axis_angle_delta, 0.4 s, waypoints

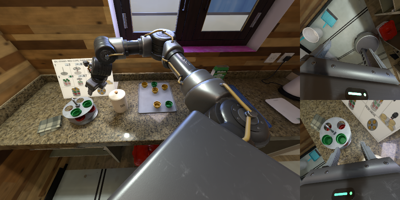R 660 -123 212, 53 26 -81, 44 -90 0, 64. L 338 459 241, 0 0 -100, 0 -100 0, 110. Base. Head -43 47. Camera 109 -55 602, 50 -47 -73, -68 -73 0

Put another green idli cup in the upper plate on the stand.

right position: -9.5 -12.7 0.3; rotation: -0.10 0.21 0.97 2.8
left position: 0.0 0.0 0.0
base: 0.0 0.0 0.0
head: 0.1 0.1
